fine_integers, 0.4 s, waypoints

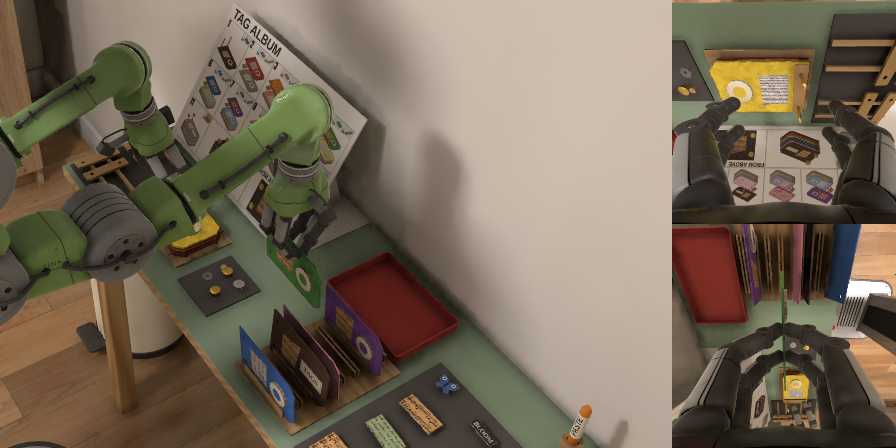R 547 -139 197, 0 0 -100, -100 -7 0, 0, tips 19 -6 146, 18 6 146, -18 6 146, -18 -6 146. L 484 199 100, 24 0 -97, -4 100 -1, 99, tips 18 58 147, 18 -57 147, -18 -57 147, -18 57 147. Base. Camera -11 -1001 1239, 43 58 -70, 84 -53 8
54719,-13880,19674,-22958,21411,9,0,1850,-616,14573,1842,641,14561,-1842,620,14587,-1842,-634,14551,48406,19854,10013,-575,28954,-129,9865,1835,5765,14690,1842,-5700,14724,-1842,-5700,14695,-1842,5680,14722,0,0,0

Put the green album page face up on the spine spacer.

54150,-10082,19318,-22888,22516,1384,0,1850,588,13966,1842,-1055,13643,-1842,-1132,13675,-1842,1014,13671,47787,15662,11765,126,26148,-433,12610,1834,8495,14034,1842,-8641,13902,-1842,-8634,13875,-1842,8617,13901,23,-17,-2
